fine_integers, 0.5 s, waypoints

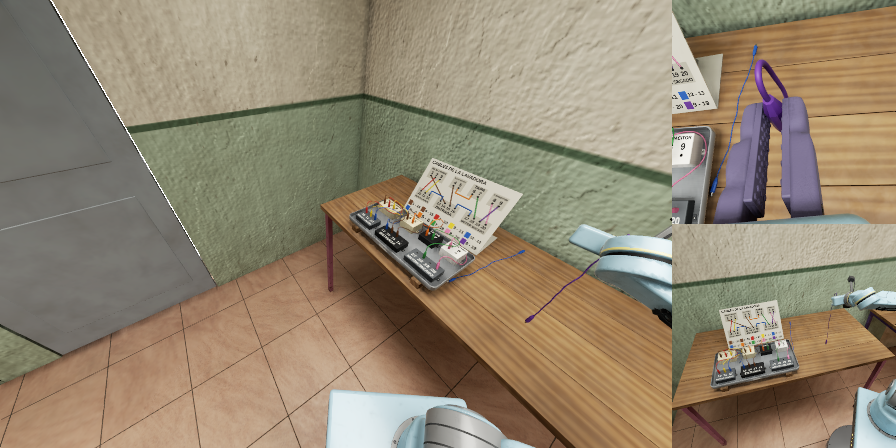R 385 -385 402, 61 -68 -41, -74 -67 0, 9. Base. Camera 25 190 745, 76 5 -65, 6 -100 0
38495,-38481,40188,21197,-9360,13748,892,0,0,0

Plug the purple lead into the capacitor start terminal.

38495,-38478,40193,21196,-9360,13750,6,-3,-1,4
